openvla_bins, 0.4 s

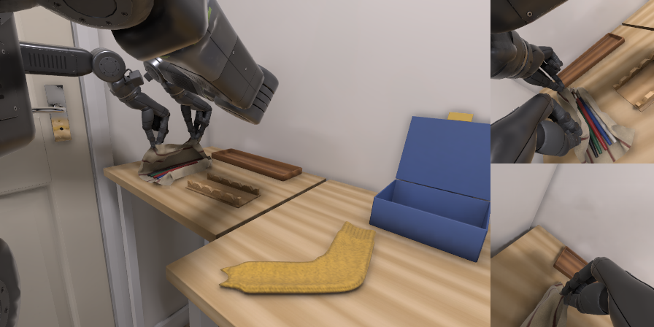R -153 -89 830, -2 95 30, 68 -21 71, 0, tips 15 42 126, 25 52 126, 6 47 126, -10 43 56, -22 42 51. L -240 -56 743, -3 95 30, -68 20 -71, 0, tips 14 -38 125, 23 -46 124, 5 -48 126, -10 -43 56, -22 -42 51. Base. Camera 273, 3 -95 -30

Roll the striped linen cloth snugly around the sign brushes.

110 126 145 130 127 132 0 128 128 128 128 128 128 128 128 128 128 128 128 128 128 128 111 126 144 131 127 131 1 128 128 128 128 128 128 128 128 128 128 128 128 128 128 128 128 128 128
